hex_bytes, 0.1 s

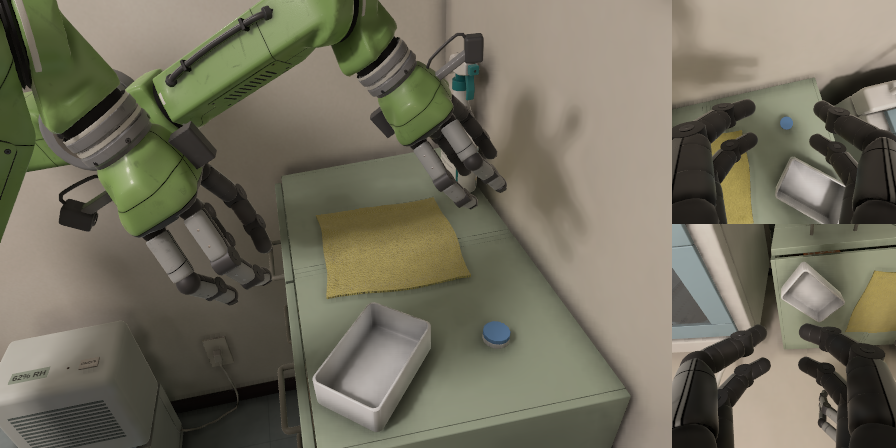R -120 297 354, 42 91 3, -10 1 100, 29, tips 18 -23 146, 18 22 146, -18 22 146, -18 -22 146. L 129 319 507, 59 80 -7, -11 -1 -99, 53, tips 18 35 147, 18 -35 146, -18 -35 146, -18 35 146. Camera 556, -7 59 80, 99 11 0

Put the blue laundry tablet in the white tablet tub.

800800800800800800C288008008008008008008008008008008008008388388267DE81E80F934800800800800800800800800800800800800
